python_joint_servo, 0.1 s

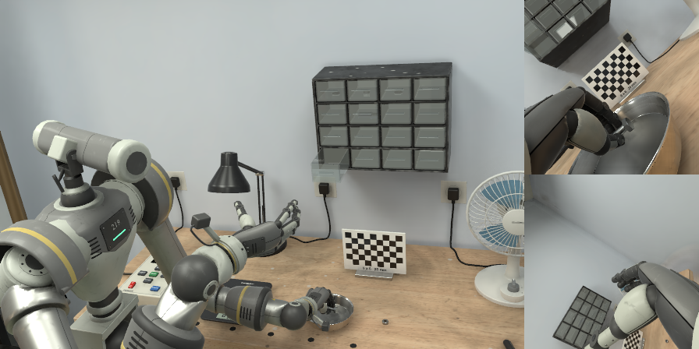R joints 50 35 -21 116 -88 46 -94, 485 -38 618, -25 96 16, 96 26 -10, 81, tips 13 -10 103, 18 89 104, 3 89 105, -11 90 102, -24 88 86. L joints 2 13 -1 81 -59 -76 93, 440 453 37, 12 55 -82, -17 -81 -57, 5, tips 12 -29 105, 20 -46 106, 5 -46 105, -9 -35 47, -18 -35 43. Torso joints 421. Camera 831 -867 1055, -36 85 -39, 93 34 -11
right.servo_j([0.879, 0.618, -0.371, 2.033, -1.530, 0.811, -1.636])
right.gripper.move(0.081)
right.move_thumb(0.013, -0.010, 0.103)
right.move_index(0.018, 0.089, 0.104)
right.move_middle(0.003, 0.089, 0.105)
right.move_ring(-0.011, 0.090, 0.102)
right.move_little(-0.024, 0.088, 0.086)
left.servo_j([0.030, 0.228, -0.022, 1.420, -1.038, -1.319, 1.627])
left.gripper.move(0.005)
left.move_thumb(0.012, -0.029, 0.105)
left.move_index(0.020, -0.046, 0.106)
left.move_middle(0.005, -0.046, 0.105)
left.move_ring(-0.009, -0.035, 0.047)
left.move_little(-0.018, -0.035, 0.043)
torso.move(0.421)

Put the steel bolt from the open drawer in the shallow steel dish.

left.servo_j([0.035, 0.240, -0.045, 1.397, -1.027, -1.325, 1.654])
left.gripper.move(0.000)
left.move_thumb(0.014, -0.043, 0.100)
left.move_index(0.019, -0.039, 0.104)
left.move_middle(0.005, -0.041, 0.103)
